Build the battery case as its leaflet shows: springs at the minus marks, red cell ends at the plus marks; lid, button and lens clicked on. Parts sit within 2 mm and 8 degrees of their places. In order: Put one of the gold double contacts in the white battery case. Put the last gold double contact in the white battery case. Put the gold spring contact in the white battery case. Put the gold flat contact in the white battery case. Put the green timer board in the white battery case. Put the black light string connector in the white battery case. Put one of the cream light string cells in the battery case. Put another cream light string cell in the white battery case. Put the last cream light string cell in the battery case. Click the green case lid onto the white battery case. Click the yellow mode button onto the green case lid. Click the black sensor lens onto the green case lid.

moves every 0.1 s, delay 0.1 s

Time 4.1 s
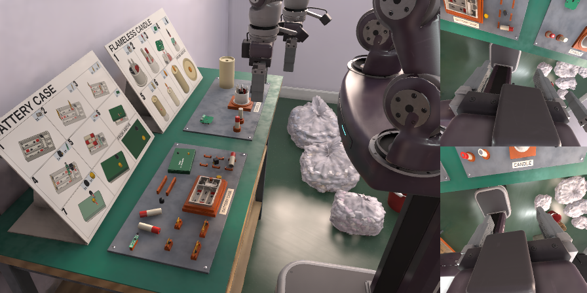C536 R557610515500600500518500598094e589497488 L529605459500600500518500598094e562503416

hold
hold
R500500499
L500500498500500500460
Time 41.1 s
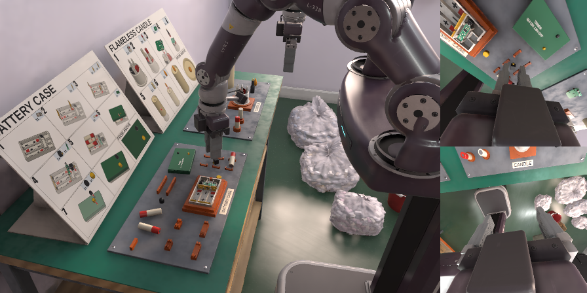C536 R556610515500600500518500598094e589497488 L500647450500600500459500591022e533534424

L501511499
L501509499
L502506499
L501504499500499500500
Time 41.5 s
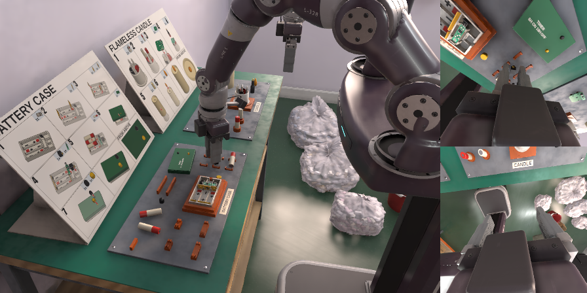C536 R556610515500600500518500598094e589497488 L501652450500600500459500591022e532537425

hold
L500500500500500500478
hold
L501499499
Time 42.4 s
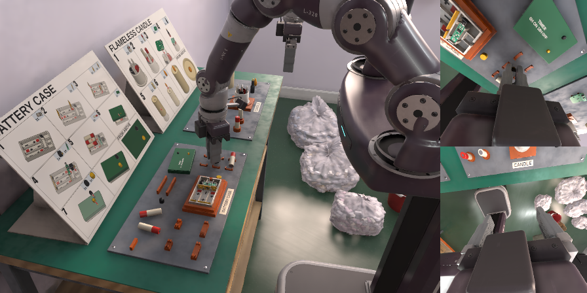C536 R556610515500600500518500598094e589497488 L501651450500600500459500591011e532537425

L500480495500527500500
L500483492500536500500
L499488489500541500500
L499492486500543500500
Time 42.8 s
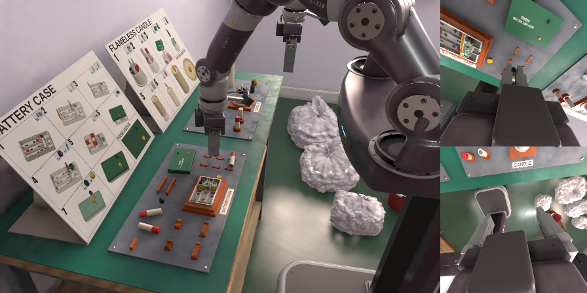C536 R556610515500600500518500598094e589497488 L501644448500600500498500600011e534531423

L500495485500544500500
L499496484500544500500
L499498483499544500500
L499499483499543500500
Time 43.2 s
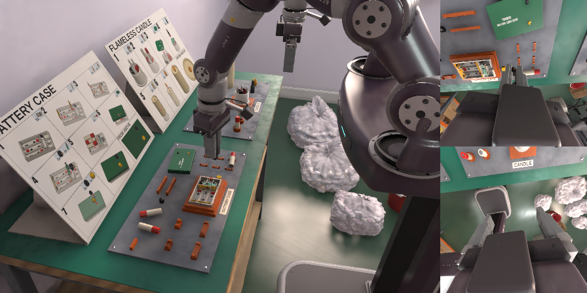C536 R556610515500600500518500598094e588497488 L500642442500600501558499582011e534528419

L499499483500543500500
Re500501500 L500499483500543500500e495494493
L500499483500544501500
L499500483500544501500
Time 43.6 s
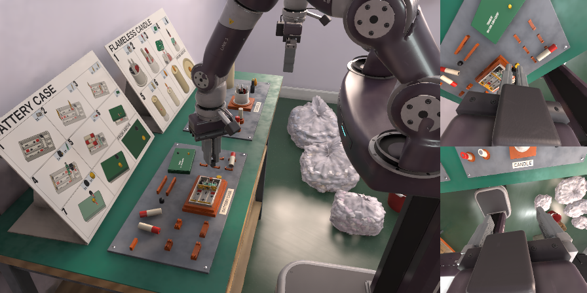C536 R556610515500600500518500598094e589497488 L500642435500600500594499533011e533526415

L499501483500542500500
L500504485500532500500
L500507488500520500500
L500507493500510501500
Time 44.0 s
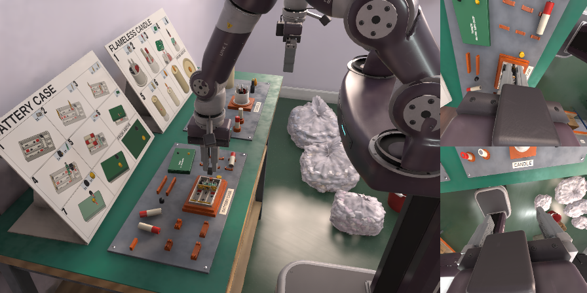C536 R556610515500600500518500598094e589497488 L499643429501600501598500481011e531526412

L500505497
L501503499
hold
hold
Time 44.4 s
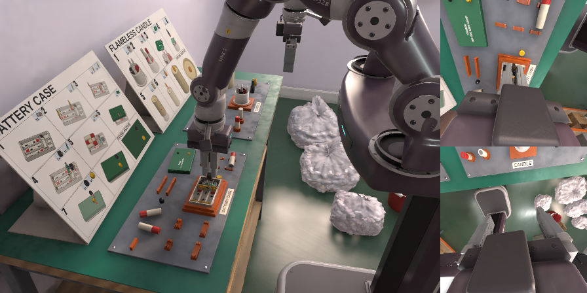C536 R556610515500600500518500598094e589497488 L499645428500600501597500475011e530527412

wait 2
L501500500
L502501500499499500500
L502503500
L502505500500500500500
L501506499
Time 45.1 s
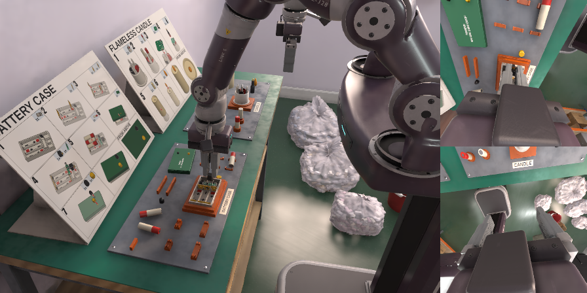C536 R556610515500600500518500598094e589497488 L499646428500600500597500476011e530528412

L501506499
L501505499
L501503500
hold
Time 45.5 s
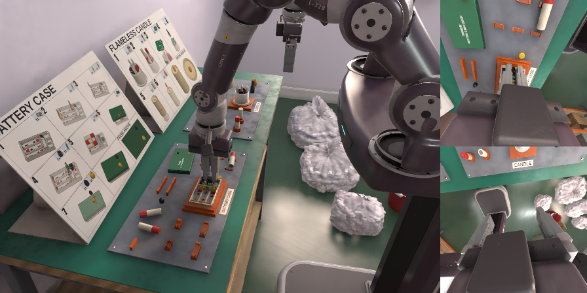C536 R556610515500600500518500598094e589497488 L499649428500600500597500476011e529530413

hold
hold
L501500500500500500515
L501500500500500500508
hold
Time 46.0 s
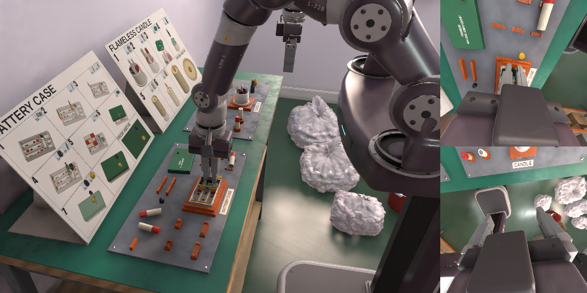C536 R556610515500600500518500598094e589497488 L499649428500600500597500476012e529530413

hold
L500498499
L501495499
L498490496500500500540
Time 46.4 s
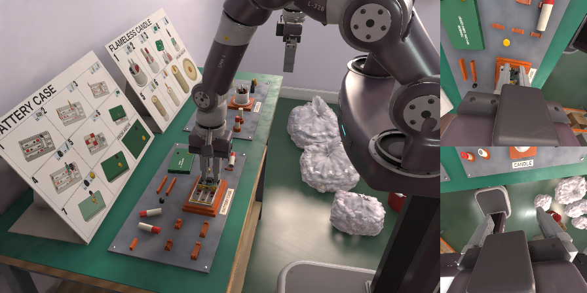C536 R556610515500600500518500598094e589497488 L499649428500600500597500476019e529530413

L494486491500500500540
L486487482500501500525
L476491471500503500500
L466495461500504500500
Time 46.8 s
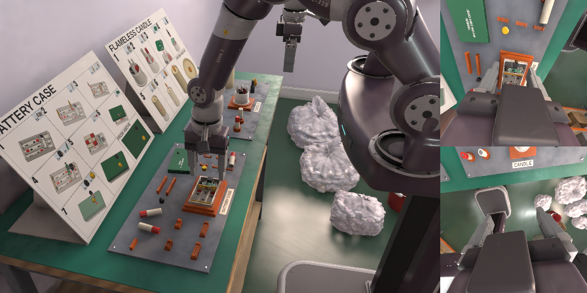C536 R556610515500600500518500598094e589497488 L495644423500600500597500475061e528527407

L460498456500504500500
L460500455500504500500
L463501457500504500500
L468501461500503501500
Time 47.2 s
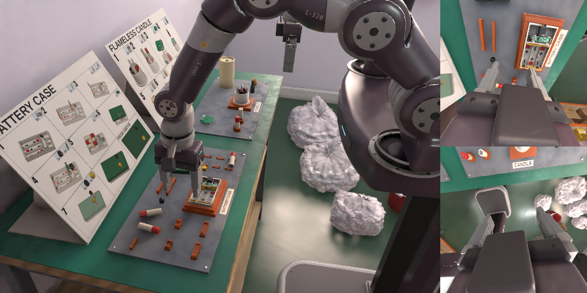C536 R556610515500600500518500598094e589497488 L481644408501600500595499470061e522531398

L473500466499503501500
L479501472499502501500
L483504479
L489506486
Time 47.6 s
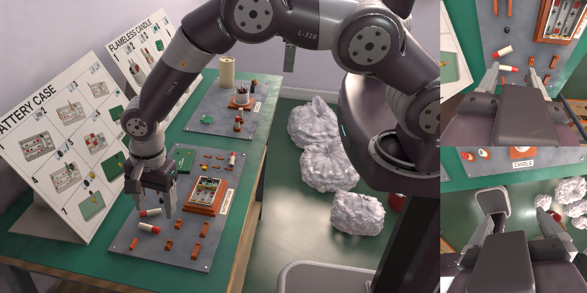C536 R556610514500600500518500598094e589497488 L469645392501600500594499466061e516538388

L496506494
L500504499
L501502500
hold
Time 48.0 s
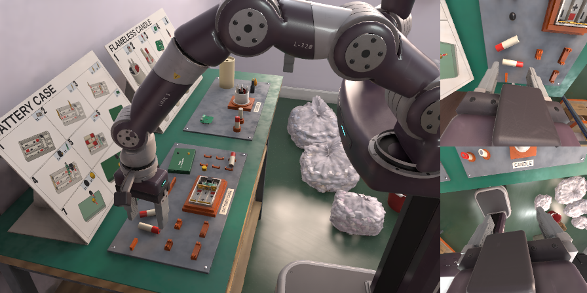C536 R556610514500600500518500598094e589497488 L467647390500600500594500466061e515540387

hold
L500506501
L500512502
L500513501
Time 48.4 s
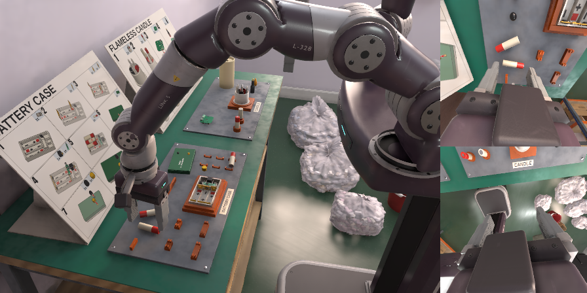C536 R556610514500600500518500598094e589497488 L466649390500600500594500466061e515541387

L500509500
L501504500
L501500500500500501460
L501499500500500500460
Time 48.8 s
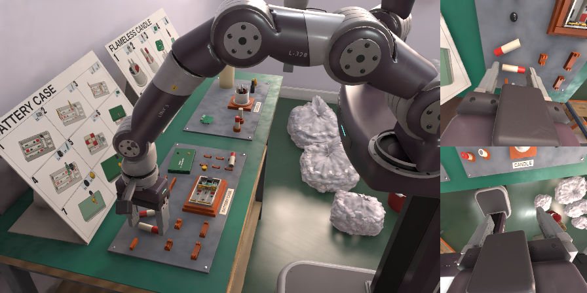C536 R556610514500600500518500598094e589497488 L466652390500600500594500466048e514544387

L501499500500500500460
L501499500500500500490
L501498500500500500490
L501493500500500500490
L501486500500498500500
